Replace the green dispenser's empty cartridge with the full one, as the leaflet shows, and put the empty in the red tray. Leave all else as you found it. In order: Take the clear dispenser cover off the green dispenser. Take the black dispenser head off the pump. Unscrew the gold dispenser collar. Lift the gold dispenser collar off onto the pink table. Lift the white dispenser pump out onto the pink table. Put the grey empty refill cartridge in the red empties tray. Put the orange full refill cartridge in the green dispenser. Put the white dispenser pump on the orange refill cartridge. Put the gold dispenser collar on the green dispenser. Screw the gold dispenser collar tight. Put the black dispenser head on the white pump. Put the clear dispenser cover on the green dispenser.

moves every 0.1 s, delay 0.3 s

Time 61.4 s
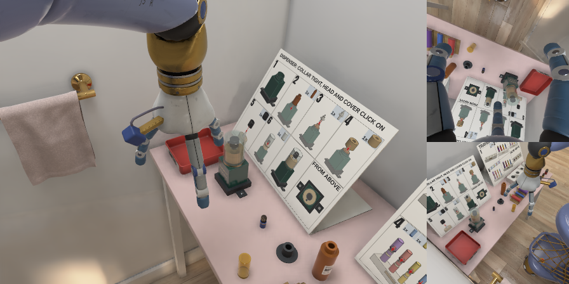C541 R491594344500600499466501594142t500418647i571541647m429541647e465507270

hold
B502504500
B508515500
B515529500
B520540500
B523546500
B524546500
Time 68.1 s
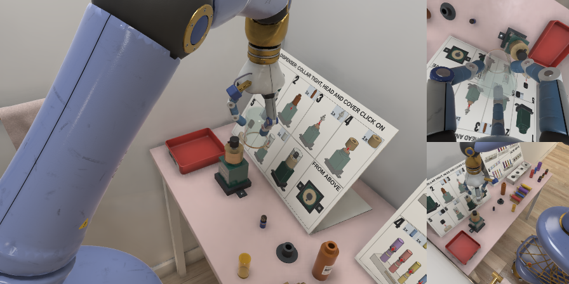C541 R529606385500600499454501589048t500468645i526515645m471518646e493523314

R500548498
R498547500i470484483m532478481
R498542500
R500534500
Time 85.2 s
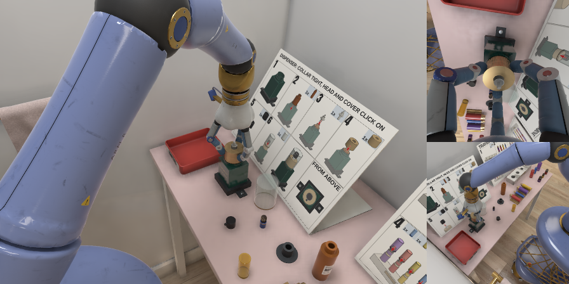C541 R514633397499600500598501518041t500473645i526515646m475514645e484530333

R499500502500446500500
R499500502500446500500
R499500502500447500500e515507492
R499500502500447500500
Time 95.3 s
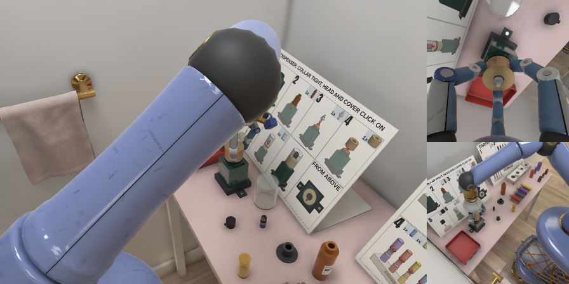C541 R514632398501600500411501454041t500472646i526514646m476514646e508542321

Rt500520491i473486486m526488486
Rt500507498i490495497m510496497
Rt500499500i501500500m499500500
Rt500499500m499501500
Rt500499500i501501500m499501500
Rt500499500i501501500m499501500
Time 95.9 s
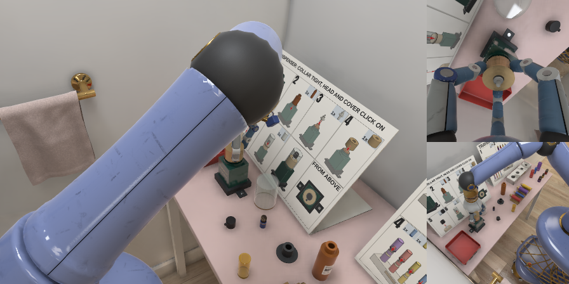C541 R514632398501600500414501450042t500472646i527514646m475514646e508542321

Rt500495500i504503500m495503500
Rt500492500i506505500m493504500
Ri504504500m494504500
hold
R500500500500502500500t500499500
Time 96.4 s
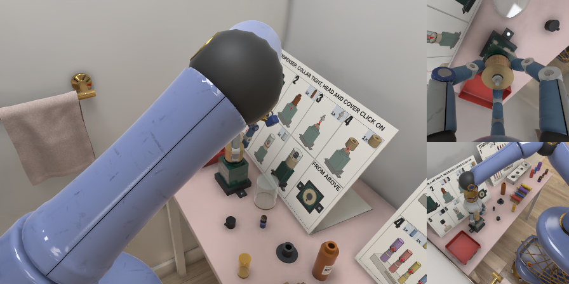C541 R513632398501600500413501450049t500467646i529515647m473515646e508542321

R500500500500512500500
R500500500500524500500
R500500500500538500500
R500500500500548500500
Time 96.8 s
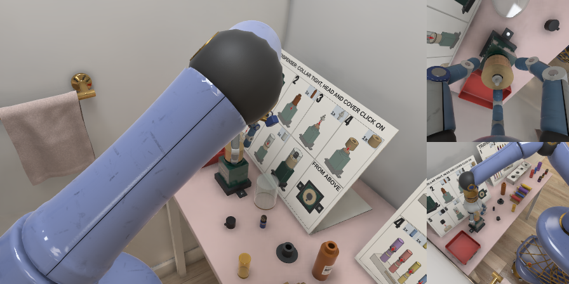C541 R513632398501600500412501453061t500461646i533519647m467519646e507541321

R500499500500552500500e491492504
R500499500500553500500
R501500500500554500500
R500500501500555500500
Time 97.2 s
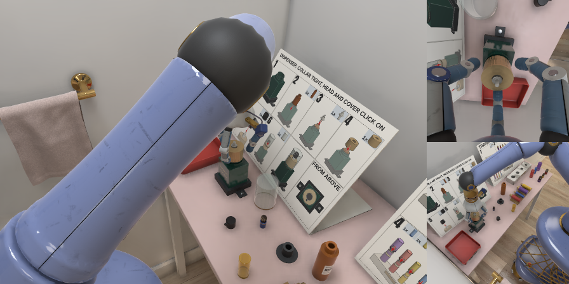C541 R513632398501600500400501501061t500461646i533519647m467519646e504539322

R500500500500554500500
R500499500500554500500
R500499499500554500500
R500499500500553500500
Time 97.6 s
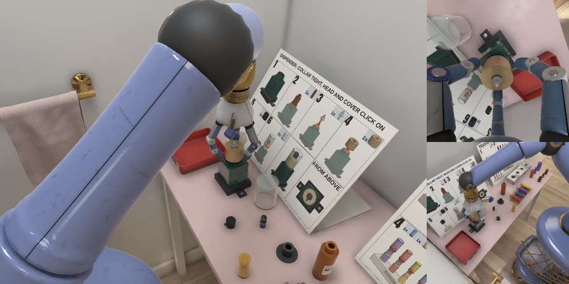C541 R514632398500600499439501579061t500461646i533519647m467519646e498535325

R500500500500553500500
R500499500500554500500
R500499499500554500500e490496505
R500500500500554500500
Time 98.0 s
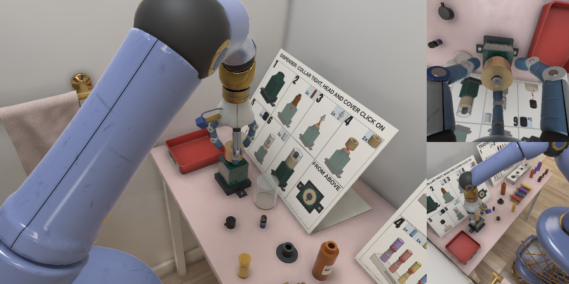C541 R514632398499600499513501599061t500461646i533519647m467519646e492532328

R500500500500554500500
R499500500500554500500
R500500500500554500500
R500500500500553500500
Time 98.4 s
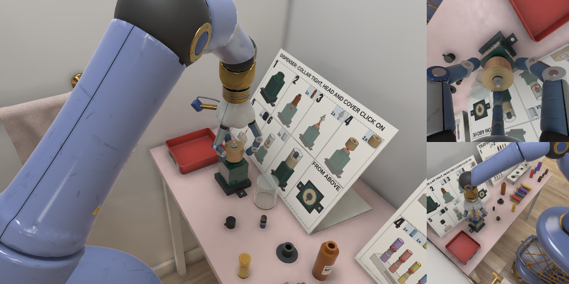C541 R514632397499600499574501567061t500461646i533519647m467519646e489531330

R500499500500553500500
R500499500500554499500
R501499500500554499500
R500500500500554500500
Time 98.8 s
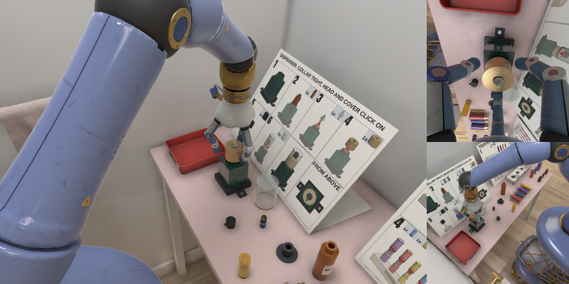C541 R514632397498600500600502493061t500461646i533519647m467519646e484530333

R500500500500554500500
R500500500500553500500
R500500500500553500500
R500500499500550500500e491500505
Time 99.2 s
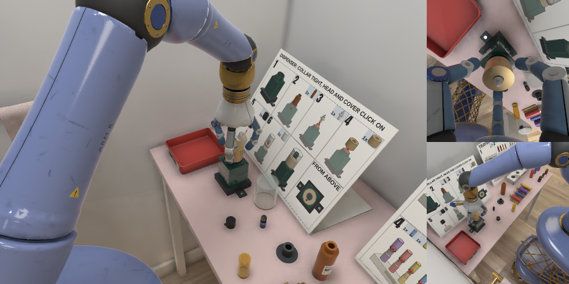C541 R514632397499600501564501423061t500461646i533519647m467519646e478529336

R499499500500532500500
hold
hold
R501500499500500500500
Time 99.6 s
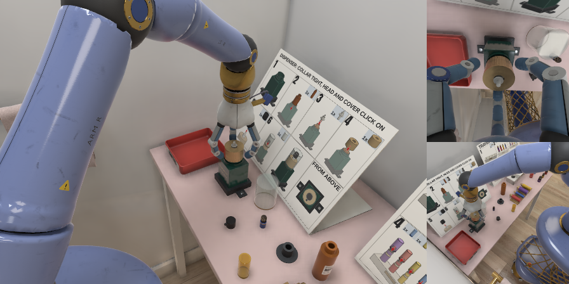C541 R513632397500600501492501400061t500461646i533519647m467519646e473529339

Rt500502500i498499500m502499500
R500500500t500508500i493496500m507496500
Rt500512500i490494500m510494500
Rt500512500i490494500m510494500
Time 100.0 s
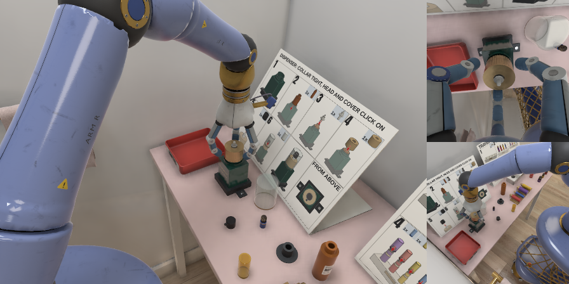C541 R513632398500600501482501402061t500461646i533519647m467519646e473529339

Rt500506498i492495497m508496497
Rt500513494i480488490m518490491
Rt500523488i468482480m530483481
Rt500525487i466481479m532482480
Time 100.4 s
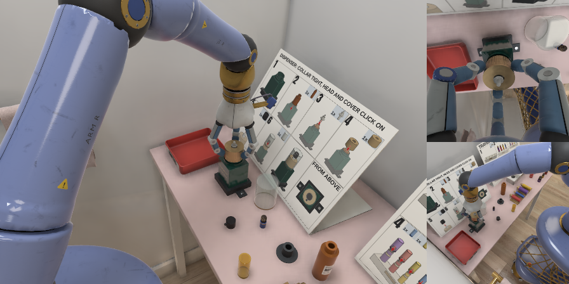C541 R513632398500600501482501402045t500470647i527516647m474515647e473529339

R500499500500499500500t500524488
R500498500500492500500
R500498500500483500500
R499498500500468500500
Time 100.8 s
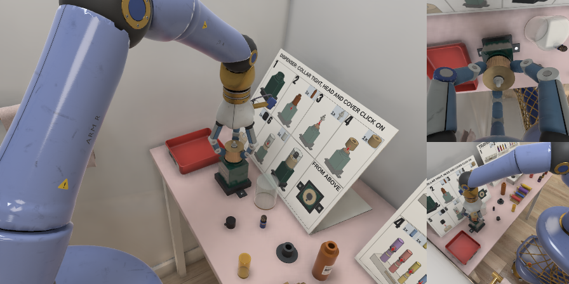C541 R513632398500600501482501402041t500472645i526515646m475513645e473529339

R499498500500454500500
R500498500500448500500
R500497500501447500500
R500497500501447500500
